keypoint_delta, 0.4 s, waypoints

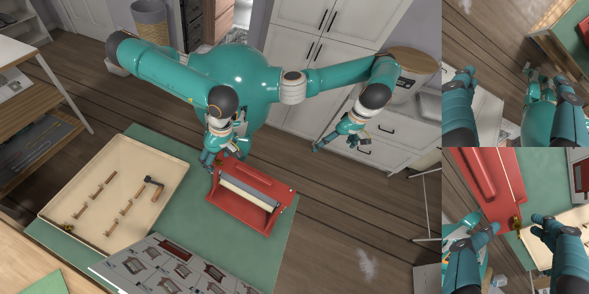R 18 544 344, 0 100 0, -73 0 -68, 51, tips 0 -35 145, 12 34 147, -12 33 147. L 445 600 453, 0 100 0, -98 0 -22, 126, tips 0 75 145, 12 -74 147, -12 -74 147. Base. Camera 782, 4 81 58, 100 -5 0

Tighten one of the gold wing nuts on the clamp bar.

R500500500488501516512501484t500500500i500500500m500500500 L500500500500501501500499499
